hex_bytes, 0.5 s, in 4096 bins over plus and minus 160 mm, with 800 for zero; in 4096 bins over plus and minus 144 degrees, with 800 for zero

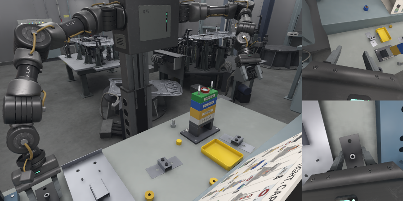R -322 507 357, 17 97 -20, -77 0 -64, 52. L 498 310 854, 9 70 -71, -99 0 -13, 66. Base. Camera 528, -1 45 89, 100 2 0

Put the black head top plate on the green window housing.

8A76F86328057FF7D39EB800800800800800800667800800800
